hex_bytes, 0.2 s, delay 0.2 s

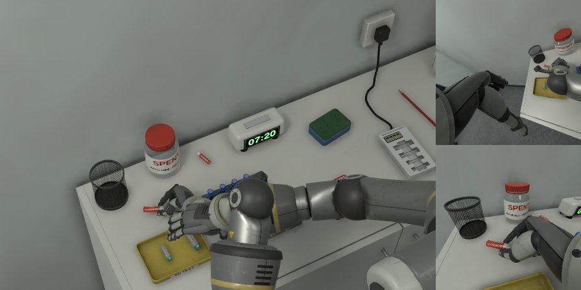R -147 1432 930, -66 75 6, 8 -1 100, 4, tips 12 26 105, 14 49 106, 5 37 58, -8 35 51, -18 33 47. L -42 1175 705, 0 100 0, 95 0 -31, 81, tips 13 10 103, 18 -89 104, 3 -89 105, -11 -90 102, -24 -88 86. Camera 1472, -1 79 61, 100 1 0

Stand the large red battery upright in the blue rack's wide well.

8268576A77F169270CFFF8128027F7800800800800800800800800800800800800800800800800800800000800800800800800800800800800800800800800800800
